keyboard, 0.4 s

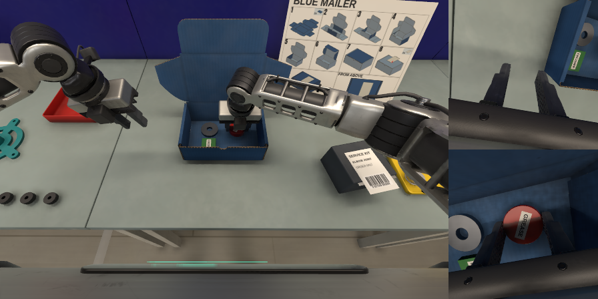R 41 477 389, 0 97 24, 100 0 0, 50. L -219 356 307, 17 96 21, 98 -17 -1, 35. Base. Head 0 57. Camera 503, 0 84 54, 100 0 0

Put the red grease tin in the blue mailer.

R> f5 x10
